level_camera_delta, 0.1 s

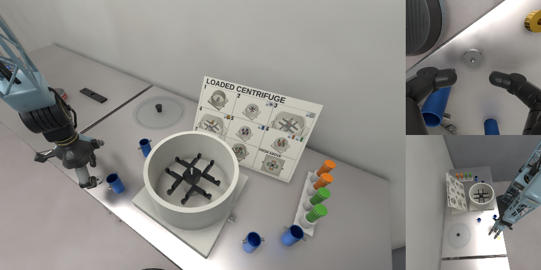R -384 587 353, 0 100 0, -35 0 94, 44, tips 0 -35 158, 30 125 157, 0 33 160, -30 125 157. Camera 640, 1 74 68, 100 -1 0

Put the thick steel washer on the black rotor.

R498524499500500500501t500500500i500500500m500500499r500500500
